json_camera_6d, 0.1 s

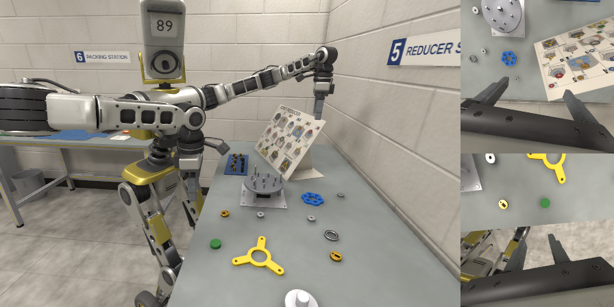R -100 104 613, -1 93 38, 3 38 -93, 44. L 342 -158 875, -1 93 38, 29 -36 89, 110. Base. Camera 485, 1 -93 -38
{"right": {"position": [-0.100, 0.104, 0.613], "rotation": [0.999, -0.003, 0.036, 0.034, 0.378, -0.925], "gripper": 0.044}, "left": {"position": [0.342, -0.158, 0.875], "rotation": [-0.958, -0.113, 0.262, 0.285, -0.360, 0.888], "gripper": 0.110}, "base": [0.000, 0.000, 0.000]}

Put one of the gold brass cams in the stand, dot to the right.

{"right": {"position": [-0.068, 0.128, 0.662], "rotation": [0.968, -0.090, 0.234, 0.251, 0.366, -0.896], "gripper": 0.044}, "left": {"position": [0.343, -0.158, 0.875], "rotation": [-0.958, -0.113, 0.262, 0.285, -0.359, 0.889], "gripper": 0.110}, "base": [0.000, 0.000, 0.000]}
